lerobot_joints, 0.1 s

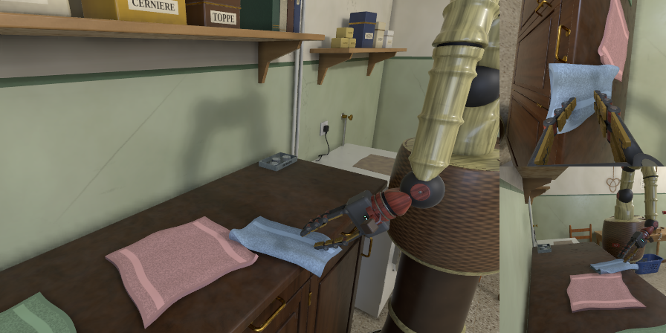R joints -43 14 65 90 82 -47 77, 512 172 39, 66 -37 -65, 56 -34 76, 48. Torso joints 468. Camera 736 820 493, -7 -93 -36, -100 8 -1
{"j1.pos": -42.6, "j2.pos": 14.0, "j3.pos": 64.7, "j4.pos": 90.2, "j5.pos": 81.8, "j6.pos": -46.8, "j7.pos": 76.8, "grip.pos": 37, "t1.pos": 467.9}

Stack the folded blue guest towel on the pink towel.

{"j1.pos": -42.9, "j2.pos": 13.9, "j3.pos": 64.4, "j4.pos": 90.5, "j5.pos": 82.3, "j6.pos": -47.0, "j7.pos": 76.4, "grip.pos": 36, "t1.pos": 467.9}
